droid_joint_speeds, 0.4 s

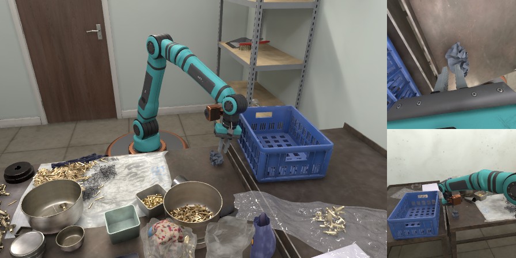R joints -30 16 95 -9 75 -144, 701 326 821, -1 -18 -98, -6 -98 18, 16. Camera 1737 -24 1511, -86 18 -47, 20 98 1

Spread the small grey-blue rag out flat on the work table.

[0.38, -0.21, 0.29, 0.73, -0.39, -0.66, 0.85]
